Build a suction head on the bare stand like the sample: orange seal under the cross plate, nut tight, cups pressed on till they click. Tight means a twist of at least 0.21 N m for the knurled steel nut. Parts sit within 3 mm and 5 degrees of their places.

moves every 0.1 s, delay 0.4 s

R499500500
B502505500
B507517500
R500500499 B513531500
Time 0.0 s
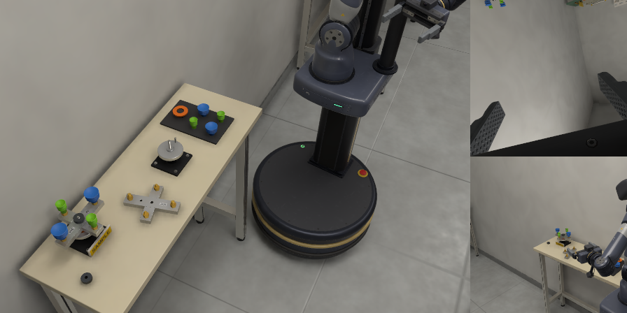C548 R610685533423506437563502423110e589639601

B517542500
B519545500
B517541500
B512530500
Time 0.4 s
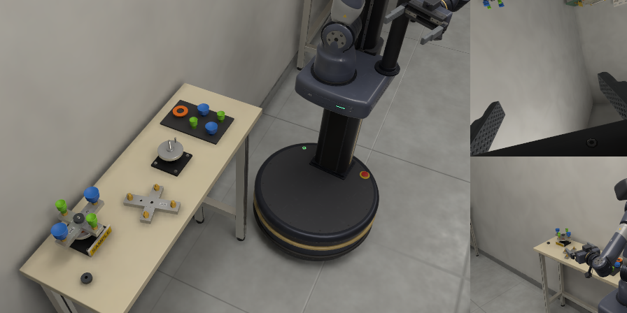C548 R614684527423506437564502423110e594639595

B506514500
B504503500
B508501500
B515504500
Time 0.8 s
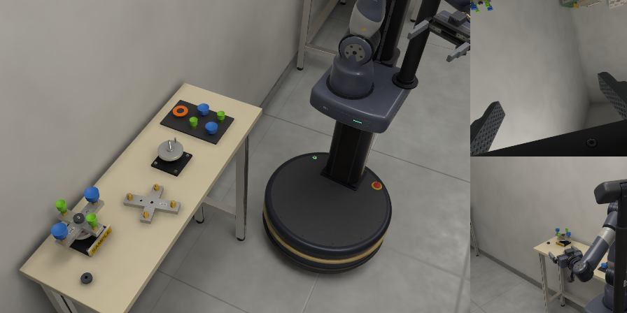C548 R626685511423506437563502423110e604639579

B523507500
B530508500
B535509500
B542511500
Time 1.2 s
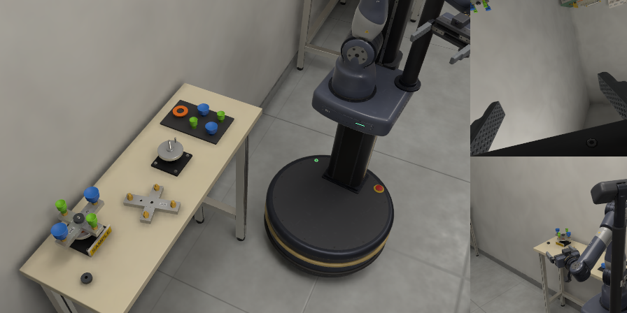C548 R624684508423506437564502423110e603639576

B548513500
B552514500
B556515500
B560517500
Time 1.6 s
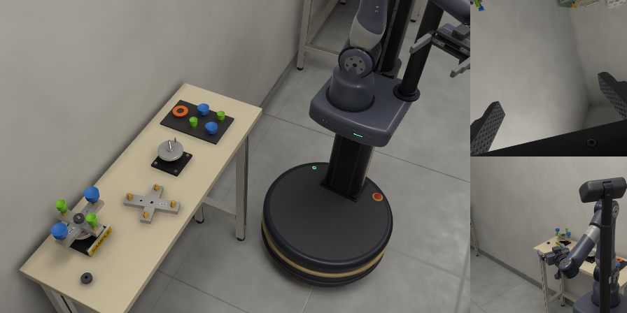C548 R620684493423506437564502423110e598639561

B564518500
B567518499
B568518500
B568518500
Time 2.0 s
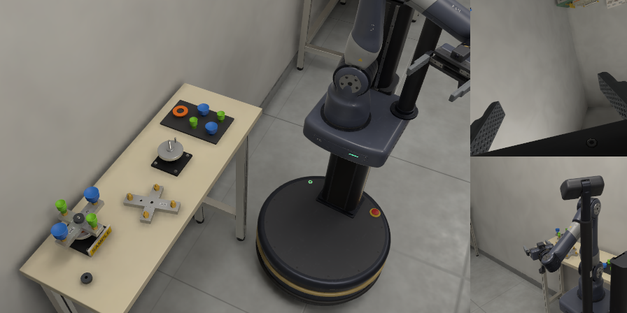C548 R612684469423506437564502423110e591639537

B570518500
B569518500
B567518500
B566518500
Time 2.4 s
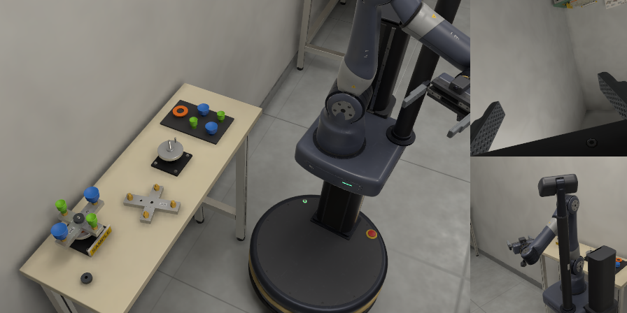C548 R602684440423506437563502423110e581639507

B563517500
B560516500
B555515499
B550514499
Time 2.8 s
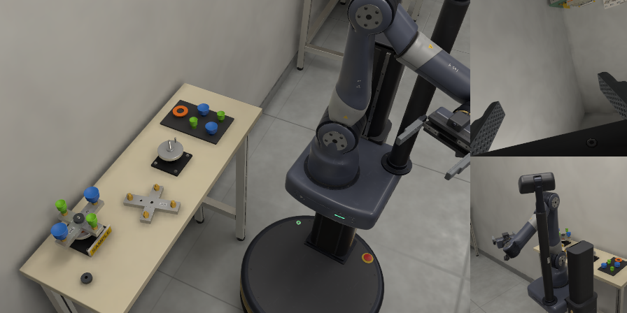C548 R592685410423506437563502423110e571639479

B545512500
B539511500
B535509500
B527507500
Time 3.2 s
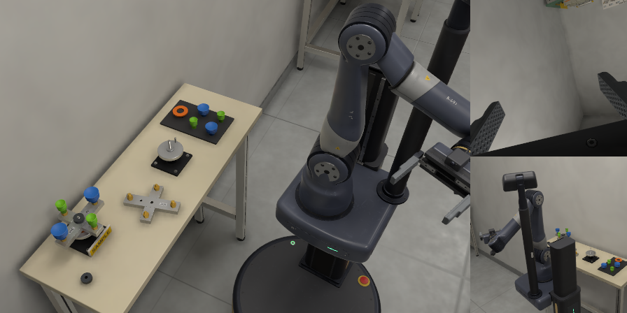C548 R584685386423506437563502423110e563639454

B520506500
B514504500
hold
hold
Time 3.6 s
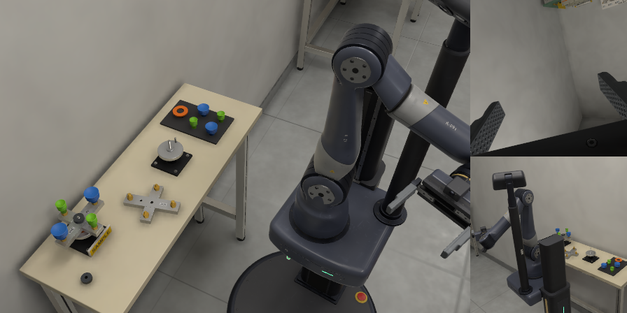C548 R579685371423506437563502423110e558639439

hold
hold
hold
hold
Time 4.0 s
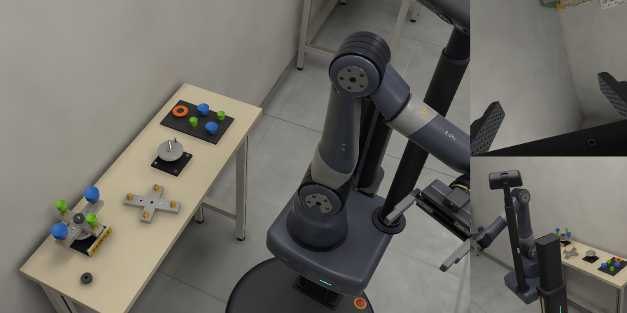C548 R578685368423506437563502423110e557639436

R494503496500503498462
R487507489500507496500
R476513481500513493500
R468518476500518490500
R461521475499520488500
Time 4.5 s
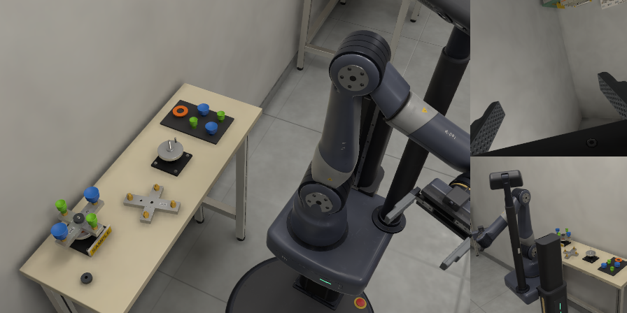C548 R578685368422506437563502422109e557639436

R457522476498521487500
R453521478497522487500
R452520481496522488500
R451520485495521489500
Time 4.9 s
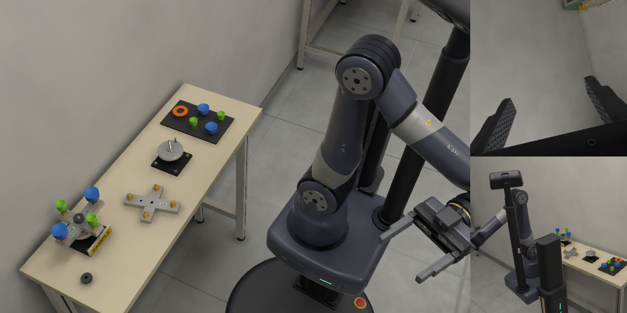C548 R567691359412516455544495411073e562639430

R450519489494521489500
R449518492493521490500
R449518495492521491500
R448517498491521491500
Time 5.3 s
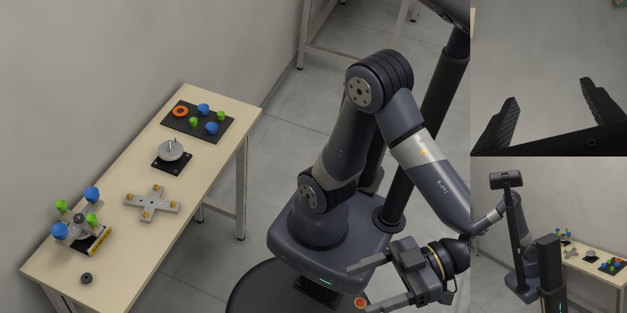C548 R546700350406531484512485402072e563641421

R447516501491521492500
R448516505491521493500
R448516508490521493500
R448515511490521494500
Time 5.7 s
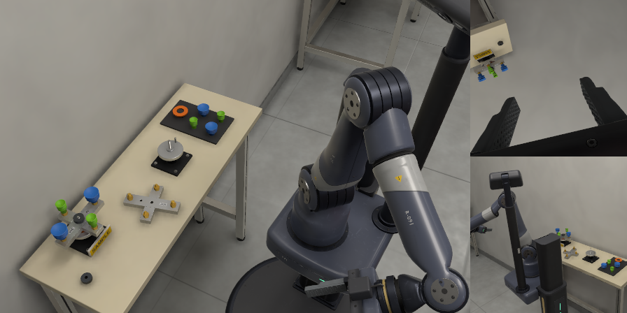C548 R524709346411544510477476406072e559642412

R448513514490521495500
R450513516490521496500
R451513519490521497500
R453512521490520498500
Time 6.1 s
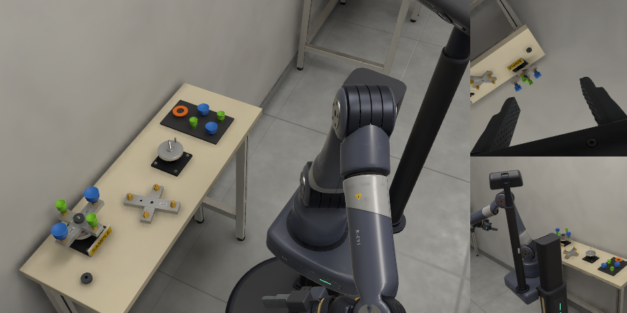C548 R501716349423556530446468422072e551644406

R453512524490520498500
R454511527489520499500
R456511529490519499500
R457511532490519500500
